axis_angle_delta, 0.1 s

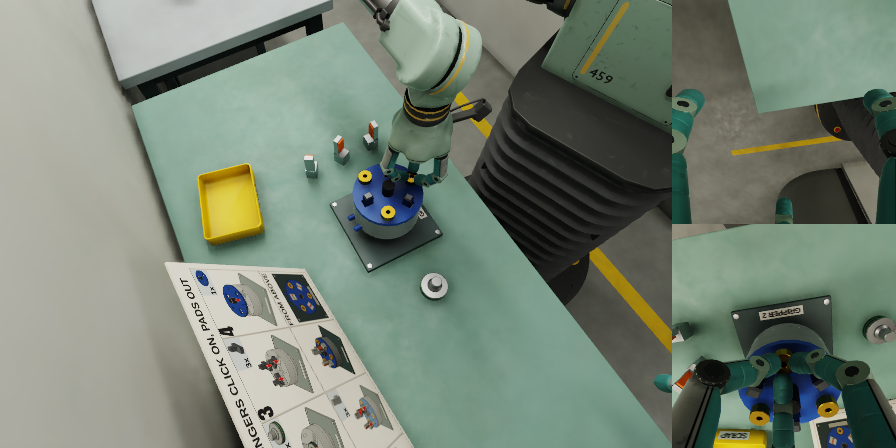R 408 -173 134, 0 0 -100, 86 51 1, 10, tips 0 -12 144, 11 7 145, -13 6 144. L 486 304 217, 0 0 -100, 0 -100 0, 142, tips 0 82 147, 71 -41 147, -71 -41 147. Base. Camera 731 3 689, -28 -34 -90, -68 73 -6

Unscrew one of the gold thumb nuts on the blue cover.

right position: -0.1 -0.1 0.0; rotation: -0.56 0.36 -0.75 0.4; gripper: 1.6; thumb: 0.0 -0.8 0.2; index: 0.5 0.3 0.1; middle: -0.4 0.4 0.1
left position: 0.0 0.0 0.0; rotation: 0.75 0.66 -0.07 0.1
base: 0.0 0.0 0.0
